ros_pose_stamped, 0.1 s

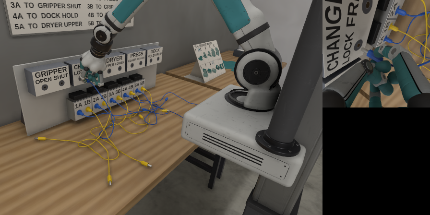R 712 103 233, 50 0 -87, -70 58 -40, 29, tips 0 29 99, 10 -7 145, 16 22 108, -10 7 145, 14 5 118. Base. Camera -81 675 593, 51 -74 -45, -80 -60 9
pose: {position: {x: 0.7121, y: 0.1029, z: 0.2333}, orientation: {x: -0.440, y: 0.860, z: -0.118, w: 0.229}}
gripper: {position: 0.0292}
thumb: {thumb_x: 0.0000, thumb_y: 0.0285, thumb_z: 0.0989}
index: {index_x: 0.0096, index_y: -0.0071, index_z: 0.1452}
middle: {middle_x: 0.0157, middle_y: 0.0221, middle_z: 0.1081}
ring: {ring_x: -0.0099, ring_y: 0.0071, ring_z: 0.1453}
little: {little_x: 0.0144, little_y: 0.0047, little_z: 0.1184}
base: {forward: 0.0000, left: 0.0000, turn_left: 0.000}

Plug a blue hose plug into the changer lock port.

pose: {position: {x: 0.7162, y: 0.1018, z: 0.2330}, orientation: {x: -0.441, y: 0.862, z: -0.113, w: 0.222}}
gripper: {position: 0.0256}
thumb: {thumb_x: 0.0000, thumb_y: 0.0279, thumb_z: 0.1004}
index: {index_x: -0.0068, index_y: 0.0024, index_z: 0.1331}
middle: {middle_x: 0.0156, middle_y: 0.0222, middle_z: 0.1082}
ring: {ring_x: 0.0044, ring_y: -0.0061, ring_z: 0.1329}
little: {little_x: 0.0156, little_y: 0.0054, little_z: 0.1164}
base: {forward: -0.0001, left: 0.0000, turn_left: 0.000}
